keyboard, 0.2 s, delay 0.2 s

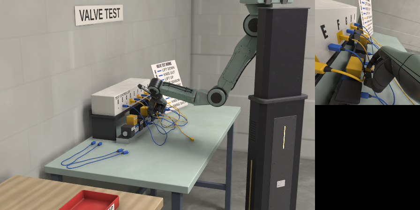R -36 657 2391, -32 93 21, 53 -1 85, 1, tips 18 42 128, 24 69 132, 8 55 76, -14 52 67. Base. Camera 748, 0 24 97, 100 1 0

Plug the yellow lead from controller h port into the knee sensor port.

> r3 w1 x1
